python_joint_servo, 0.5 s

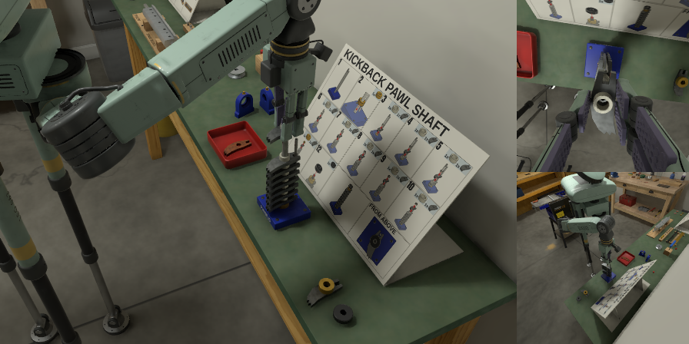R joints 71 114 -68 97 -62 107 7, 659 -129 232, 0 0 -100, 46 -89 0, 27. Torso joints 619. Base. Camera 545 -843 761, 7 74 -67, 100 -9 0
arm.servo_j([1.240, 1.988, -1.185, 1.685, -1.087, 1.869, 0.123])
arm.gripper.move(0.027)
torso.move(0.619)
base.move(0.000, 0.000, 0.000)

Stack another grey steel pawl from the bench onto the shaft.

arm.servo_j([1.251, 1.956, -1.211, 1.735, -1.113, 1.832, 0.138])
arm.gripper.move(0.025)
